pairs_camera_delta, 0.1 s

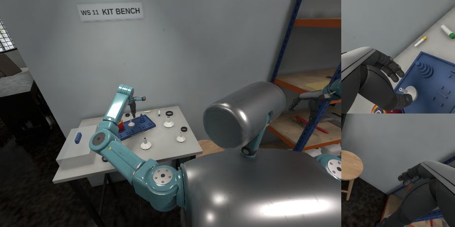R 586 5 682, 4 84 53, -7 -53 84, 96, tips 15 -12 123, 21 106 124, 4 106 125. L -232 1 957, 4 84 54, 27 51 -82, 36, tips 15 -22 124, 24 -72 125, 7 -72 125. Base. Camera 616, -4 -84 -53

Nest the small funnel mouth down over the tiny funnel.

R: position x=+0 y=+0 z=+0 | L: position x=+39 y=+8 z=-18 rotation rx=-0.1 ry=+8.2 rz=+5.0 grip=+1 thumb thumb_x=+0 thumb_y=+0 thumb_z=+0 index index_x=+0 index_y=+0 index_z=+0 middle middle_x=+0 middle_y=+0 middle_z=+0 | base forward=+0 left=+0 turn_left=+0.0
